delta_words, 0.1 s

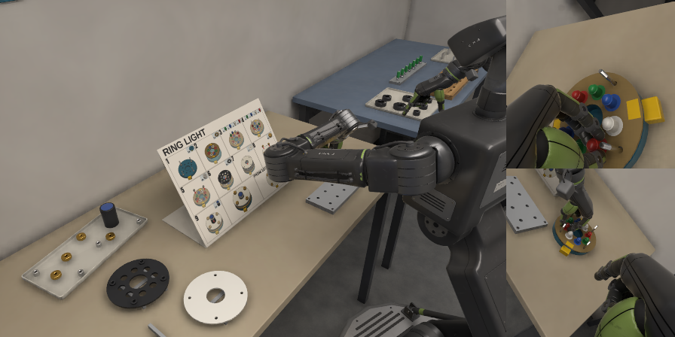R 555 575 1177, -1 100 -1, -98 -1 22, 72, tips 15 -12 123, 15 105 124, 7 44 75, -10 40 66, -21 39 60. L 258 738 1163, -4 100 -2, 20 -1 -98, 8, tips 15 -34 124, 24 -55 125, 7 -58 125, -10 -43 56, -22 -42 50. Base. Camera 1614, -1 55 83, 100 2 0

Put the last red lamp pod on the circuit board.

R right 0 tipaway 0 open 1t501500500i500500501m500500500r500500500l500500500 L right 0 tipaway 0 open 5t500504500i500497500m500497500r500500500l501501501 B500500500
